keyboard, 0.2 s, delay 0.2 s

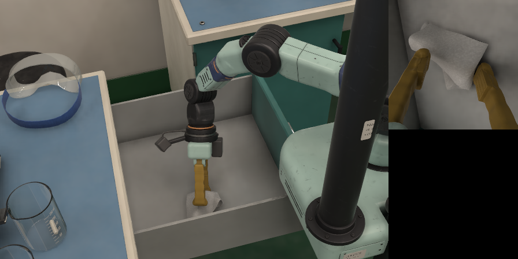R -47 855 659, -5 86 -51, 8 51 85, 56. Camera 889, -5 71 70, 100 7 0

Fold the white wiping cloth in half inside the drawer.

> x4
